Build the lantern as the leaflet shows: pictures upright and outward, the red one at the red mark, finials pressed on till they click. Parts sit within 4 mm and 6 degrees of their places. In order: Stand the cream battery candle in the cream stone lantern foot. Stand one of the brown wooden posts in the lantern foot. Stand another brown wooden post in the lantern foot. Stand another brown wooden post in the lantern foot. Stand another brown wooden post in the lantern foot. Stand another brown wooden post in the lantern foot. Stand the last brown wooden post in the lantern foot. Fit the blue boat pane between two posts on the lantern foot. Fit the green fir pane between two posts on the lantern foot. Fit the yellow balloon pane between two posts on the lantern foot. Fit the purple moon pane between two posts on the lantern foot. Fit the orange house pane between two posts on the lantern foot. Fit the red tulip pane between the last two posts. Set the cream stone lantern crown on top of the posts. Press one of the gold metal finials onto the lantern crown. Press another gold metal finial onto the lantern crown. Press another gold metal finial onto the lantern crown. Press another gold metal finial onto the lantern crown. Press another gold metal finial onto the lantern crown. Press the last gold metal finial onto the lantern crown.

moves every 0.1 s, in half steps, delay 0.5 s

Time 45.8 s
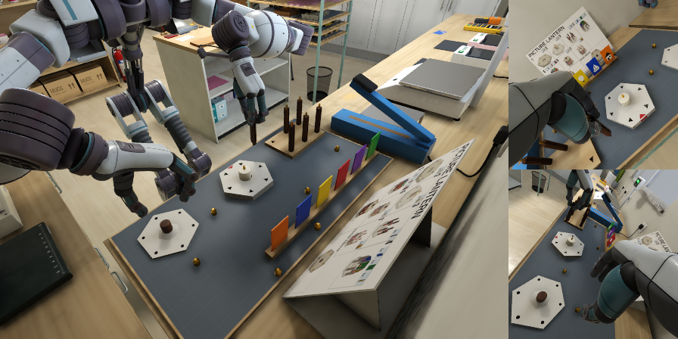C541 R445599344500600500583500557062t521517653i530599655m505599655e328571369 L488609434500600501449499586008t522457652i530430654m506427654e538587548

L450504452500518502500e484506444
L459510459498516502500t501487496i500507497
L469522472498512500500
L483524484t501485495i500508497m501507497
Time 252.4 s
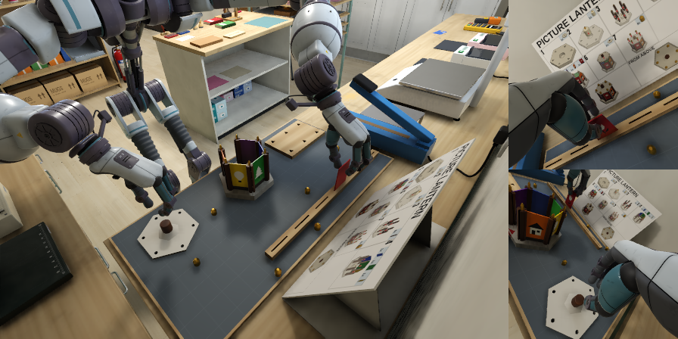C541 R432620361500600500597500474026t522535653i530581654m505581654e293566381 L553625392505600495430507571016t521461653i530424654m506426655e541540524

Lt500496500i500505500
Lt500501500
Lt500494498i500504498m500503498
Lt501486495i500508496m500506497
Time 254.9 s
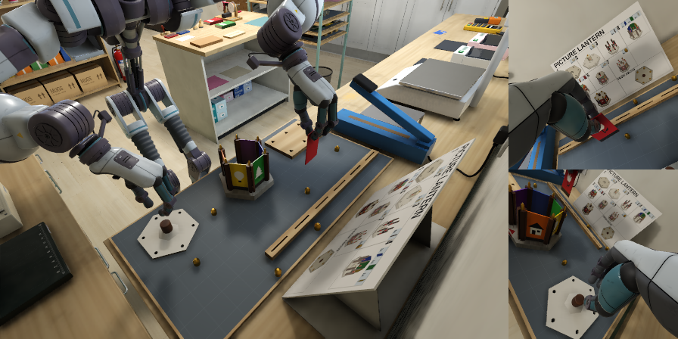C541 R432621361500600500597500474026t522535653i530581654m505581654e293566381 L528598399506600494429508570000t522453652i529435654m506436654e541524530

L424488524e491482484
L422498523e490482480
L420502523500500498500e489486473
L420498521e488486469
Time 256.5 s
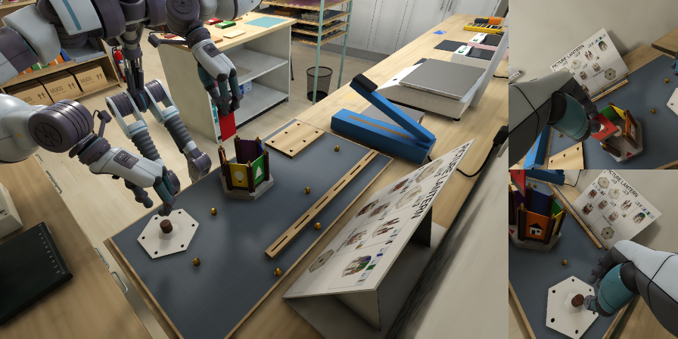C541 R432620361500600500597500474026t522535653i530581654m505581654e293567381 L473590416507599493428510568000t522453652i529435654m506436654e533514513

L500500500502506500500
L500500500502508498500e501492506
L500500500502508498500e501492506
L500504500e503498505
L500510500e506506503
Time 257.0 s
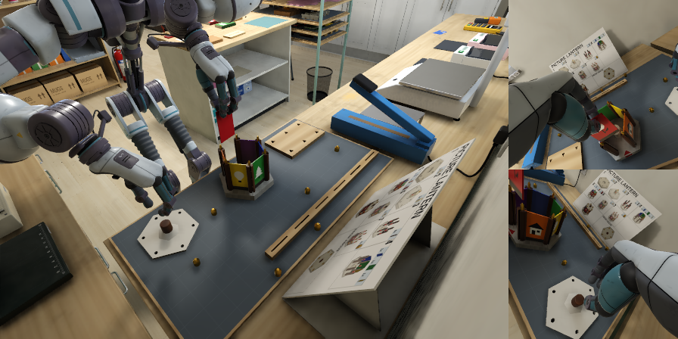C541 R432620361500600500597500474026t522535653i530581654m505581654e293567381 L472590416507599493428510568000t522453652i529435654m506436654e533514513

L500512500e502506498
L500512500e502506498
L500510500e500504498
L498512500
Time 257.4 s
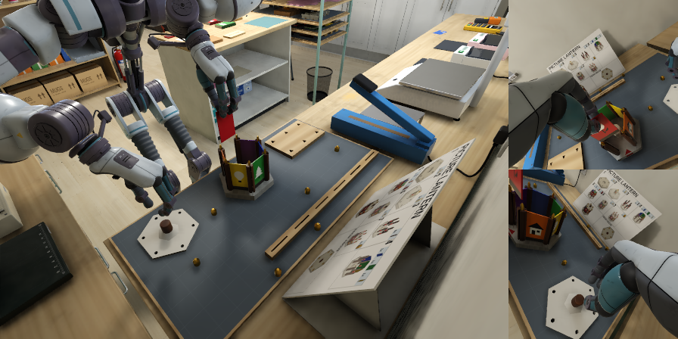C541 R432620361500600500597500474026t522535653i530581654m505581654e293567381 L472590416508600494431510572000t522453652i529435654m506436654e533513514

L500512500t501482494i500510496
L500508500
L502506500
hold
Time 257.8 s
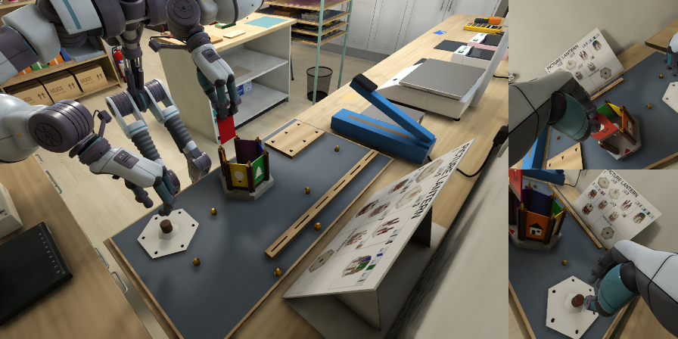C541 R432620361500600500597500474026t522535653i530581654m505581654e293566381 L472592416508600494431510572000t522453652i529435654m506436654e534514514

hold
hold
hold
L498500500500502500500
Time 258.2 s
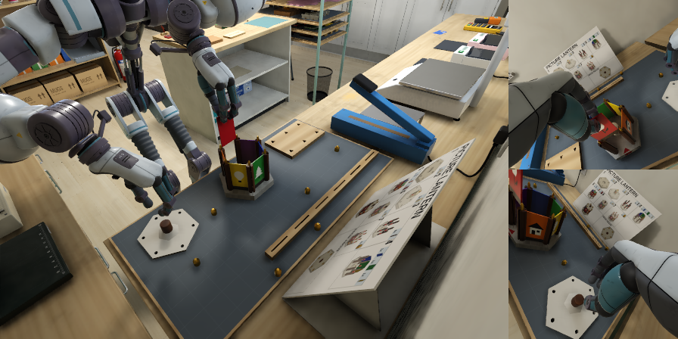C541 R432620361500600500597500474026t522535653i530581654m505581654e293567381 L472594416508600494431510572000t522453652i529435654m506436654e534515513

hold
L500502500
L500504500
L500506500
L500506500
L500508500
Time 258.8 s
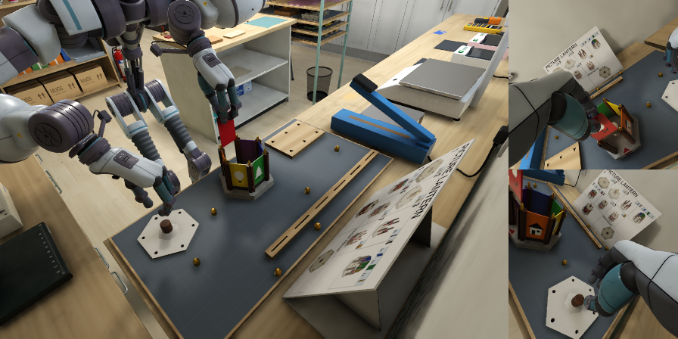C541 R432620361500600500597500474026t522535653i530581654m505581654e293567381 L472595416508600494432510573000t522453652i529435654m506436654e534516513

L500508500
L500510502
L500510502
L500512500
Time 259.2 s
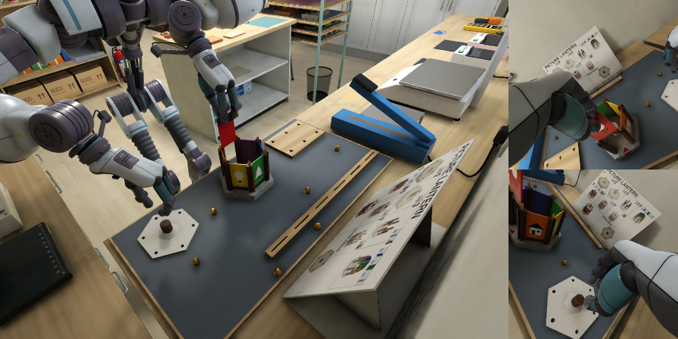C541 R432620361500600500597500474026t522535653i530581654m505581654e293567381 L472596416508600494432510573000t522453652i529435654m506436654e534516513

L502512498
L500512498
L500512500
L500512500e500502498
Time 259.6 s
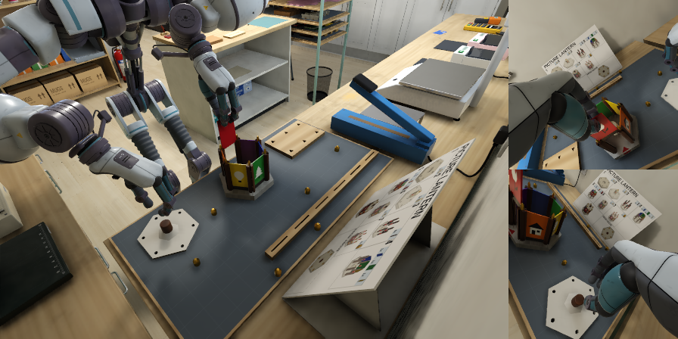C541 R432620361500600500597500474026t522535653i530581654m505581654e293567381 L472597416508600494432509573000t522453652i529435654m506436654e534517513

L500512500e500502498
L498512500e502502498
L498512502e502506498
L500512500e500506498
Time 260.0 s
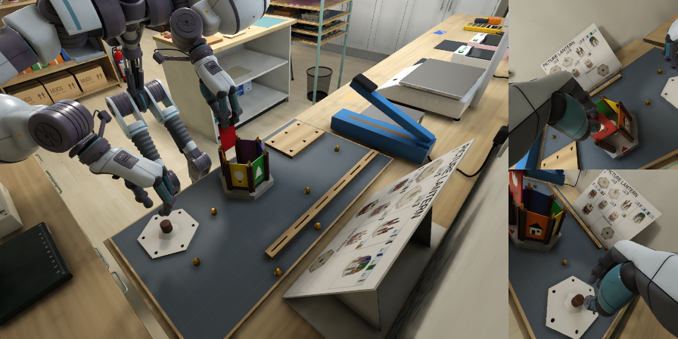C541 R432620361500600500597500474026t522535653i530581654m505581654e293567381 L472600415508600494432510573000t522453652i529435654m506436654e534519513

L502514500e502508498
L502512500e502508500
L502508500e502504500
L500514502e500508498
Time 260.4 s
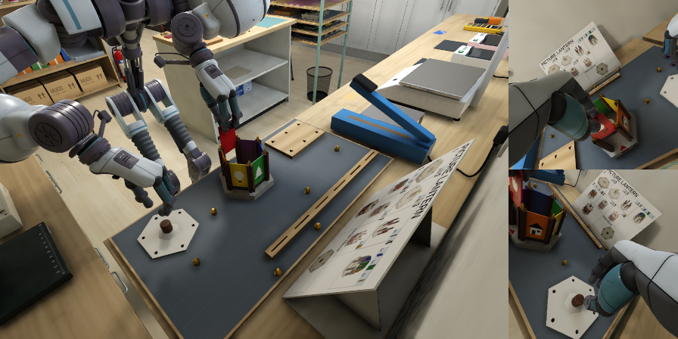C541 R432620361500600500597500474026t522535653i530581654m505581654e293566381 L472602416508600494432510573000t522453652i529435654m506436654e534520512

L500512500
L500510498
L500514500
L500512502
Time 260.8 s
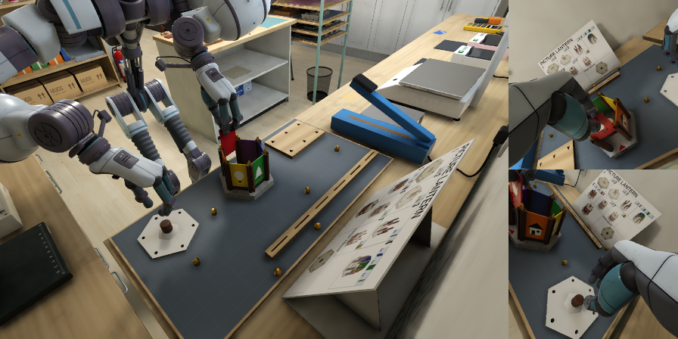C541 R432620361500600500597500474026t522535653i530581654m505581654e293566381 L472605416508600494432509573000t522453652i529435654m506436654e534521512

L500510502
L500510500
L500512500t500482493i500510496
L500512502
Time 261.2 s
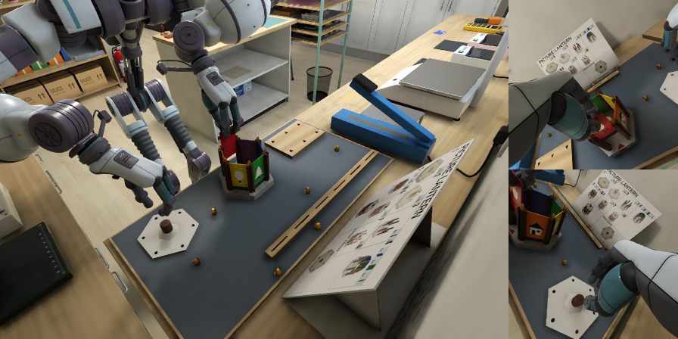C541 R432621361500600500597500474026t522535653i530581654m505581654e293566381 L472607416508600494432509573000t522453652i529435654m506436654e534523511

L500512502
L500512502
L500514500
L500512500e500502498
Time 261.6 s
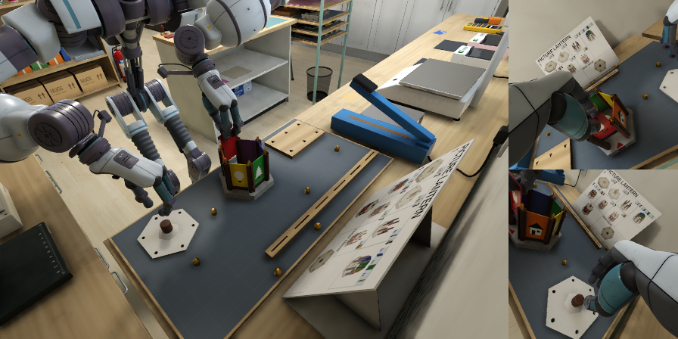C541 R432620361500600500597500474026t522535653i530581654m505581654e293566381 L472610416508600494432510573000t522453652i530435654m506436654e534525511

L500512498e499502496
L500510498e500502498
L500512498e502508498
L500510500e500506498
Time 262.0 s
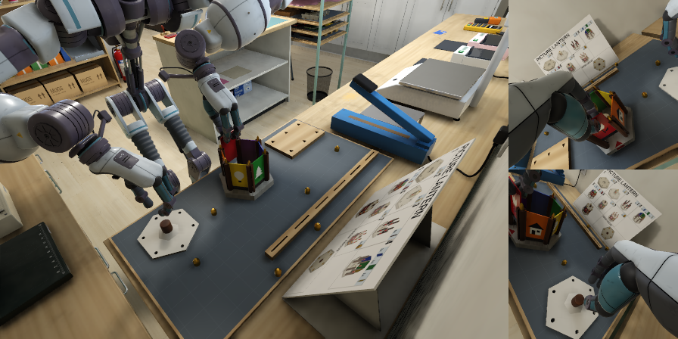C541 R432620361500600500597500474026t522535653i530581654m505581654e293566381 L472612416508600494432510573000t522453652i530435654m506436654e535527510

L500516502e502510498
L500508498e500504498
L500514500e500508498
L500508498e502504500
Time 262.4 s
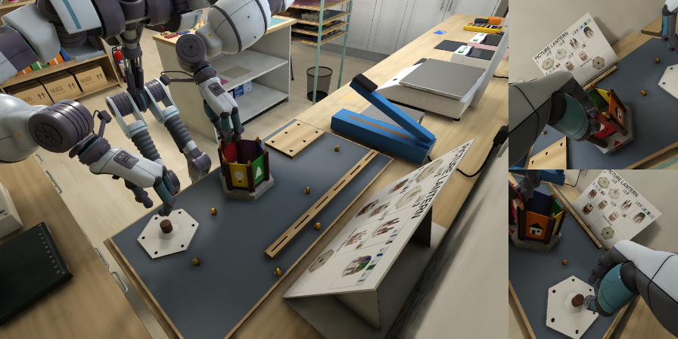C541 R432620361500600500597500474026t522535653i530581654m505581654e293566381 L472614416508600494432510573000t522453652i530435654m506436654e534527510

L500510500e500504498
L497518504e502512498
L500508500e502506500
L500510500e502506500
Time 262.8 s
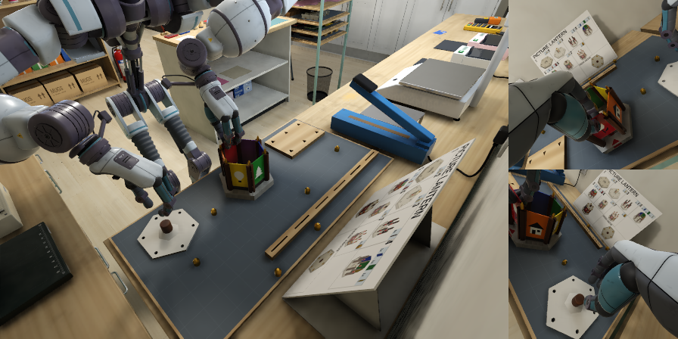C541 R432621361500600500597500474026t522535653i530581654m505581654e293567381 L472617416508600494432509573000t522453652i530435654m506436654e535529509

L500516500e502510498
L500510500e502504500
L500512502e502506500
L500500500
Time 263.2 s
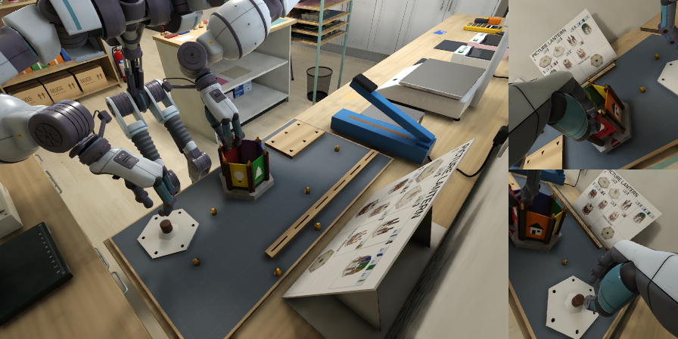C541 R432620361500600500597500474026t522535653i530581654m505581654e293567381 L472619416508600494432510573000t522453652i530435654m506436654e535530509

hold
hold
hold
hold
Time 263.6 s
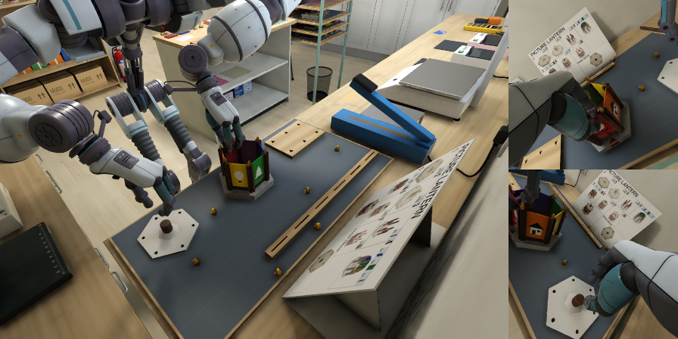C541 R432620361500600500597500474026t522535653i530581654m505581654e293566381 L472621416508600494432510573000t522453652i530435654m506436654e535532508

hold
Lt500485495i500507497m501506497
Lt500494498i500503499m500502499
Lt500501500i499500500m499500500
Li500499500m500499500
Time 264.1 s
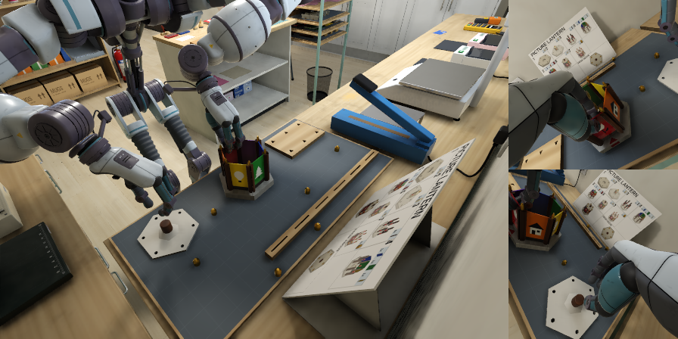C541 R432620361500600500597500474026t522535653i530581654m505581654e293566381 L472621416508600494432510573000t522453652i530435654m506436654e535532508

Lt500501500
Li500499500m500499500
Lt500502500i500498500m500497500
Lt500507500i500492500m500492500
Lt500511500i500489500m500487500
Li500489501m500488500
Lt500505501
Lt500501501i500497500
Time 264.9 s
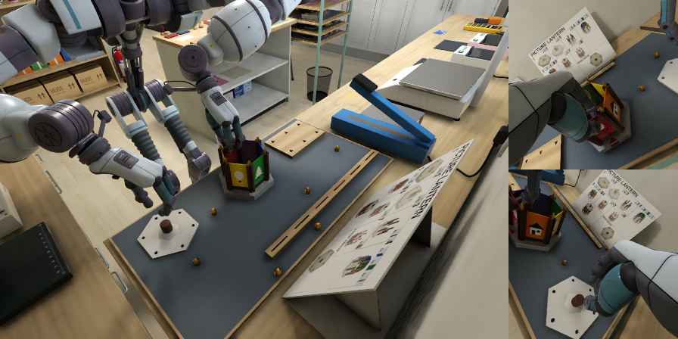C541 R432620361500600500597500474026t522535653i530581654m505581654e293566381 L472621416508600494432510573002t521455653i530433654m506434655e534532508

Lt500499500
Lt500499500
hold
hold
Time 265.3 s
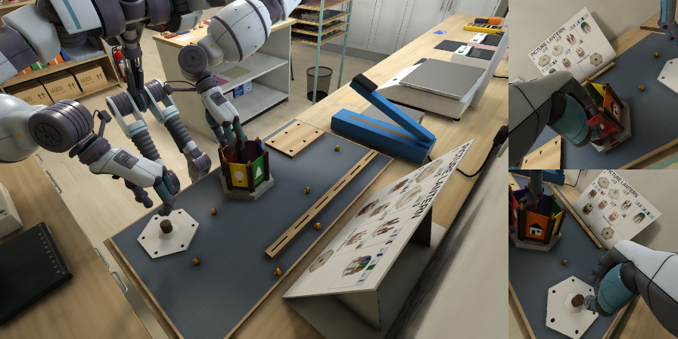C541 R432620361500600500597500474026t522535653i530581654m505581654e293566381 L472621416508600494432510573023t521465653i530422654m506422654e534532508

L500486500
L500470500
L500446500
L504432503e502458519
L515430505500506500500e507452536
L529442508500512500500e514460554
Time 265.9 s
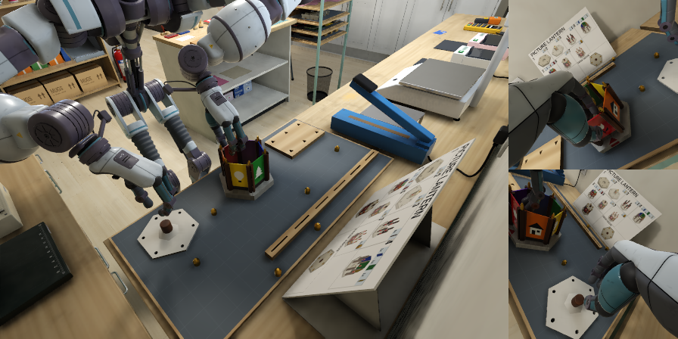C541 R432621361500600500597500474026t522535653i530581654m505581654e293566381 L472620416508600494432510573026t521466653i530419654m506419654e535531508

L552466514502522500500e526480585
L572484518502528502500e530492606
L583498522504532503500e532500618
L583498524504534503500e526506617
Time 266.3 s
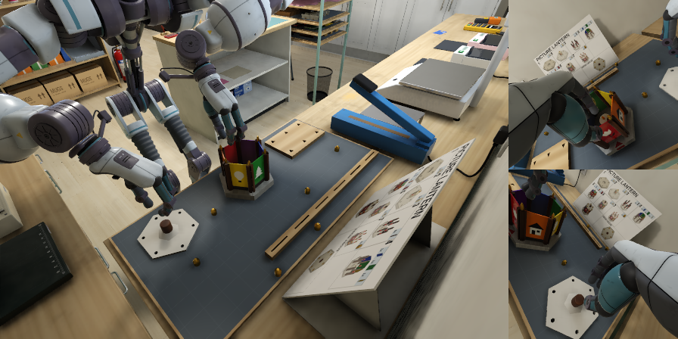C541 R432620361500600500597500474026t522535653i530581654m505581654e293566381 L473608416508600494433510574026t521466653i530419654m506419654e535524512

L585494525502534502500e520504618
L584500527502534502500e513506609
L584502527502534502500e509506602
L583498522502534500500e504498586
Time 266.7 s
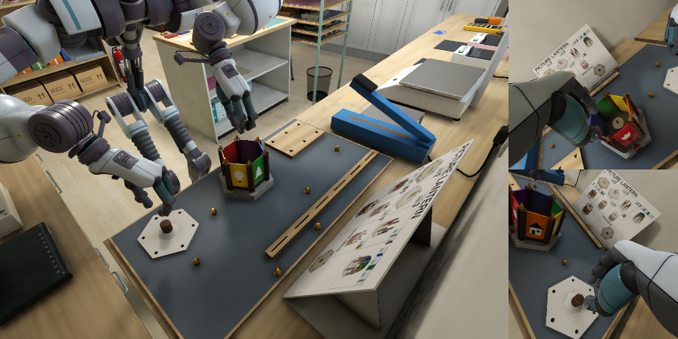C541 R432621361500600500597500474026t522535653i530581654m505581654e293567381 L484604419506600494445509583026t521466653i530419654m506419654e539521525

L583506524504534503500e500502571
L583502522502534502500e498498563
L586500521502534502500
L586504521502534500500
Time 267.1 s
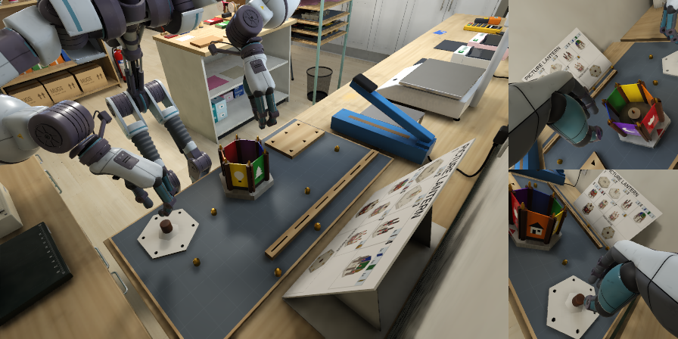C541 R432620361500600500597500474026t522535653i530581654m505581654e293568381 L500603424504600495466506594026t521466653i530419654m506419654e543522547

L588498519502534500500
L588500521502534500500
L587502523504534501500
L585504525504534501500
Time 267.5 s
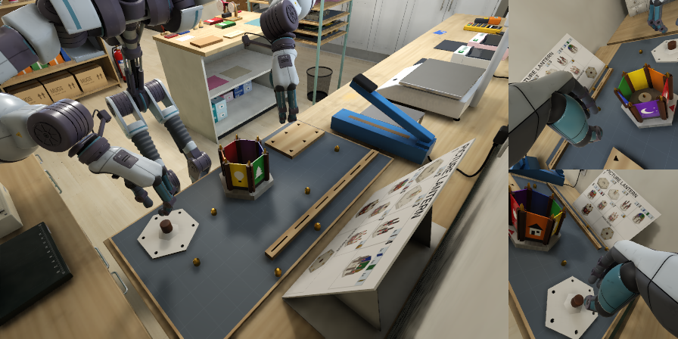C541 R432620361500600500597500474026t522535653i530581654m505581654e293566381 L516603428503600496489505599026t521466653i530419654m506419654e543521563

L583502522504536501500e506534499
L582502518504536501500e504530489
L580500518504534501500e506530481
Re500496500 L578496519502532500500e505522476
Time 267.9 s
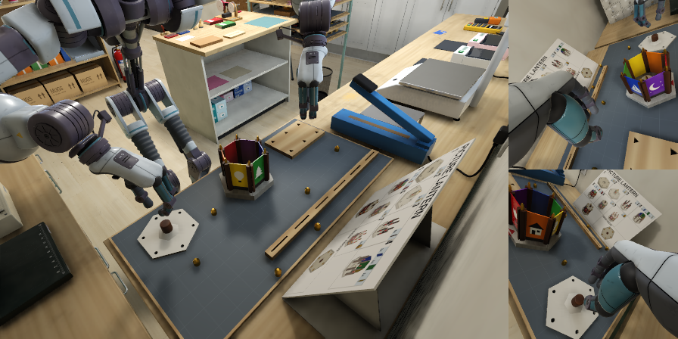C541 R432620361500600500597500474026t522535653i530581654m505581654e293566381 L536603433501600497515503599026t521466653i530419654m506419654e544526571

L562504518504526501500
L543496508502518500500
L520506504
hold
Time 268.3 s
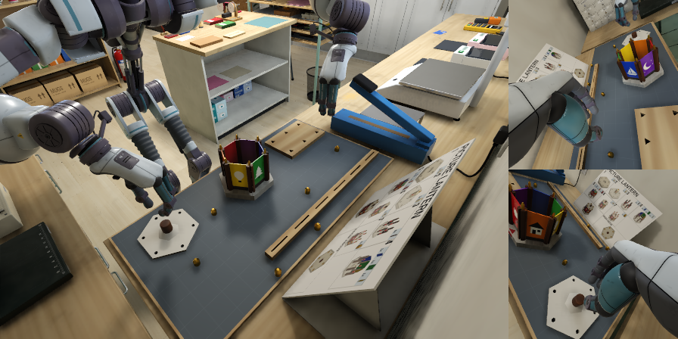C541 R432620361500600500597500474026t522535653i530581654m505581654e293567381 L552603437500600499539501592026t521466653i530419654m506419654e545533570

L500498498500500498500
hold
hold
R500510500t500496500i500504500m500504500
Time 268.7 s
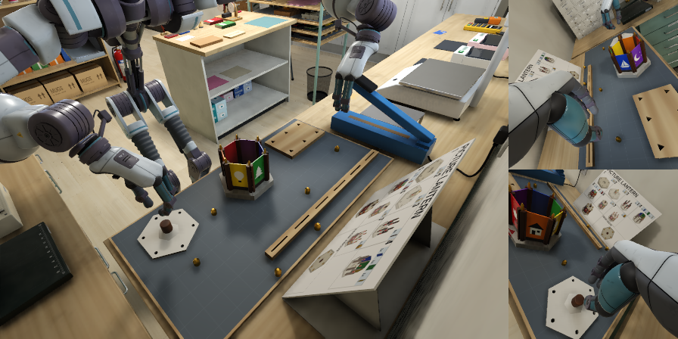C541 R432621361500600500597500474026t522535653i530581654m505581654e293567381 L561604440499600500550501586026t521466653i530419654m506419654e545535567

R502522502t500492500i500508500m500508500
R501536504t500490500i500510500m500510500
R501544504
R502548502
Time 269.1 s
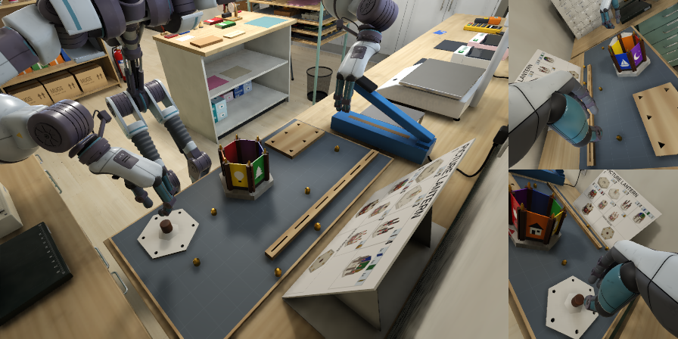C541 R432620361500600500597500474026t522535653i530581654m505581654e293567381 L562604440500600500551500586026t521466653i530419654m506419654e545536566

R502550502
R502550500
R502548500
R502540502
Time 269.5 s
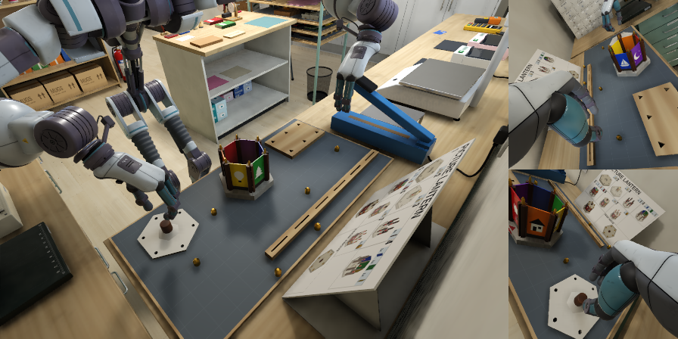C541 R432627362500600500597500474045t521525653i530591654m505591654e293569381 L562604440500600500551500586026t521466653i530419654m506419654e545536566

R500530502
R500516500
hold
hold
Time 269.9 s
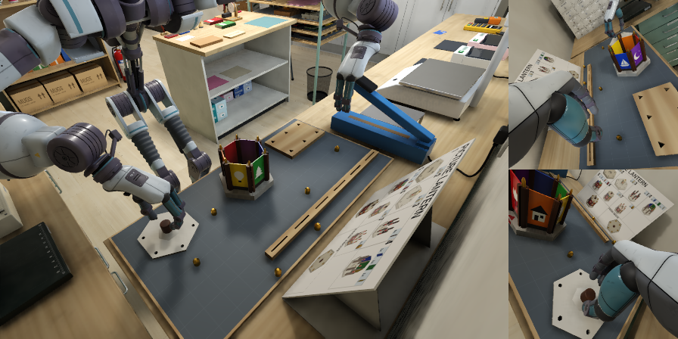C541 R432637362500600500597500474047t521524653i530592654m505592654e294572381 L562604440500600500551500586026t521466653i530419654m506419654e545536566

hold
R498500500t500504500i500497500m500497500
Rt500505500i500495500m500495500
Rt500505500
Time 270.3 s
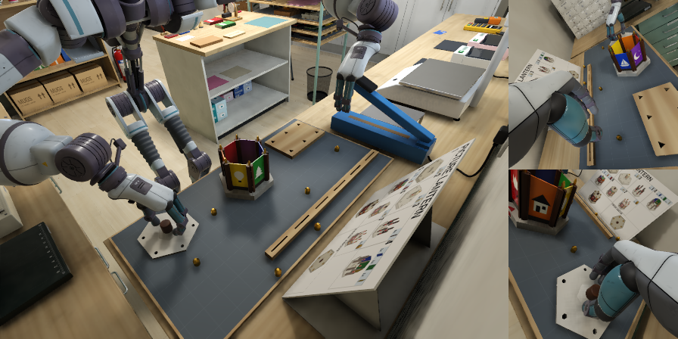C541 R432641362500600500597500474047t521524653i530592654m505592654e294574382 L562604440500600500551500586026t521466653i530419654m506419654e545536566

Rt500504500i500496500m500495500
Ri500496500m500495500
Rt500503500i500496500m500495500
Rt500503500i500496500m500495500
Rt500503500i500496500m500495500
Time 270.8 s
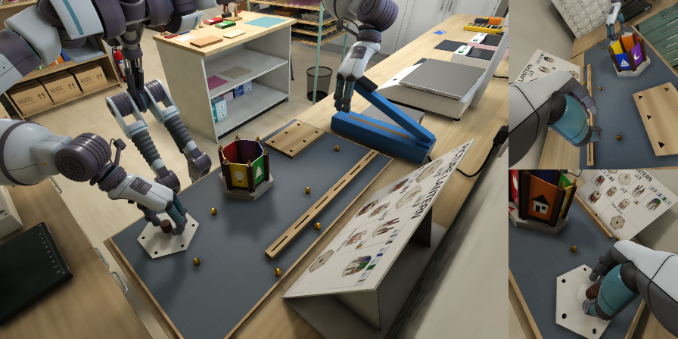C541 R432641362500600500597500474038t521529653i530588654m505587654e294574382 L562604440500600500551500586026t521466653i530419654m506419654e545536566

Rt500503500i500496500m500495500
Rt500504500i500496500m500495500
Ri500495500m500495500
Rt500499500i500495500m501500500
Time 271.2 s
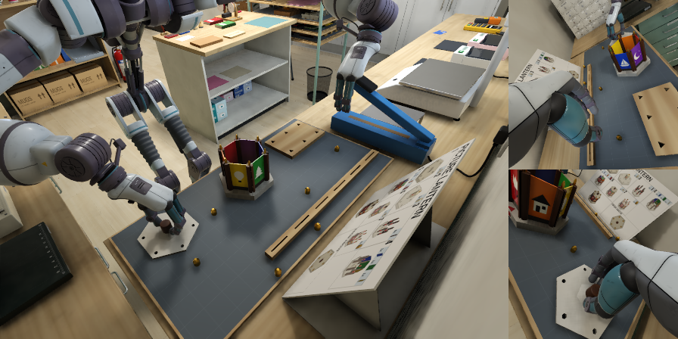C541 R432641362500600500597500474029t522532653i530583654m505581654e294574382 L562604440500600500551500586026t521466653i530419654m506419654e545536566

Ri500495500
Ri500495500
Rt500506499i500498499m500497499
Rt500512498i500495498m500495499
